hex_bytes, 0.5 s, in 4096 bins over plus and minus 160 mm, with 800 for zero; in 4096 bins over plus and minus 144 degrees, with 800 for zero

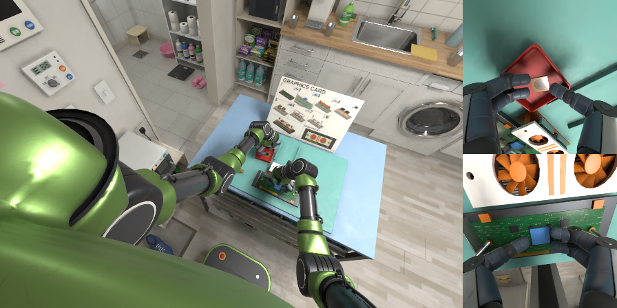R 226 877 359, 5 100 -2, 88 -6 -48, 30, tips 0 -24 129, 12 23 131, -12 23 130. L 191 882 563, 0 100 0, 92 0 38, 26, tips 0 22 130, 12 -21 131, -12 -21 131. Base. Camera 917, 0 85 53, 100 0 0

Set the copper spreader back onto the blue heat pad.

7FD7FD7F1800800800C188008008008008008008008008007FA7F97C3800800800CA6800800800800800800800800800800800800
